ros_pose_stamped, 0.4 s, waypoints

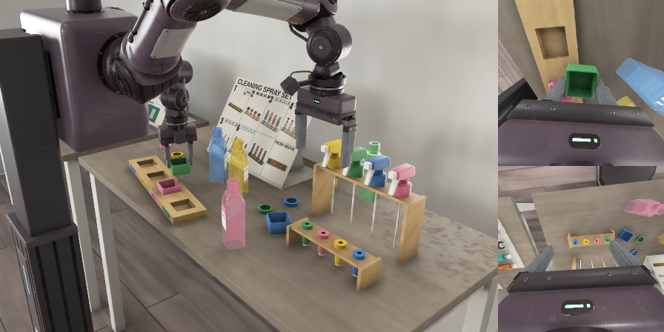R 323 -457 324, 0 0 -100, 0 100 0, 110. L 354 169 86, 0 0 -100, 94 -34 0, 57. Base. Camera -339 -1067 679, 57 72 -40, 79 -62 0
right_pose: {position: {x: 0.3231, y: -0.4572, z: 0.3243}, orientation: {x: 0.000, y: -1.000, z: -0.002, w: 0.001}}
right_gripper: {position: 0.1100}
left_pose: {position: {x: 0.3539, y: 0.1690, z: 0.0859}, orientation: {x: 0.819, y: 0.574, z: 0.002, w: 0.001}}
left_gripper: {position: 0.0570}
base: {forward: 0.0000, left: 0.0000, turn_left: 0.000}

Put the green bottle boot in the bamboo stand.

right_pose: {position: {x: 0.3239, y: -0.4547, z: 0.3251}, orientation: {x: 0.000, y: -1.000, z: -0.001, w: 0.001}}
left_pose: {position: {x: 0.3414, y: 0.1458, z: 0.0982}, orientation: {x: 0.811, y: 0.585, z: 0.001, w: 0.001}}
left_gripper: {position: 0.0517}
